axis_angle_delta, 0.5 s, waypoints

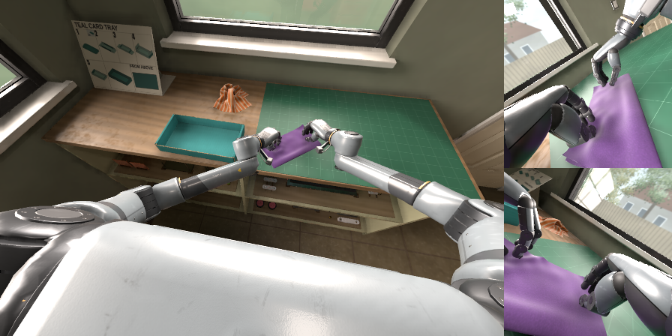R 664 -146 825, 29 25 -92, 84 40 37, 9, tips 17 34 123, 25 59 125, 6 60 124, -14 60 121. L 587 -8 822, 29 -25 -92, -84 39 -37, 5, tips 17 -37 123, 25 -58 125, 6 -59 124, -13 -57 121. Base. Head 10 60. Camera 114 12 1418, 49 9 -87, 17 -98 0

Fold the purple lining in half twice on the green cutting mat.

right position: 0.4 0.3 -0.3; rotation: 0.03 0.01 1.00 1.2; gripper: 1.0; thumb: 0.0 0.0 0.0; index: 0.0 0.0 0.0; middle: 0.0 0.0 0.0; ring: 0.0 0.0 0.0
left position: -0.4 0.1 -0.5; rotation: 0.17 0.46 0.87 0.6; gripper: 0.3; thumb: 0.0 0.0 0.0; index: 0.0 0.3 -0.1; middle: 0.0 0.2 0.0; ring: 0.0 0.4 0.0
base: 0.0 0.0 0.0
head: -0.1 -0.1
